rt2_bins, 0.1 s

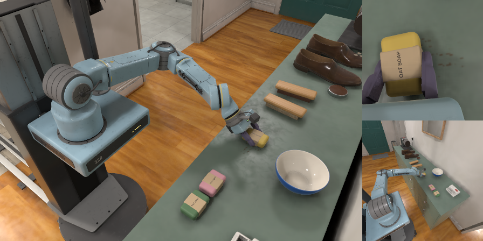R 556 314 834, 75 0 -66, 0 -100 0, 51. Base. Camera 750 -361 1555, -43 59 -69, 80 59 0

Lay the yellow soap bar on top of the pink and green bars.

0 128 128 132 128 128 128 108 128 128 128
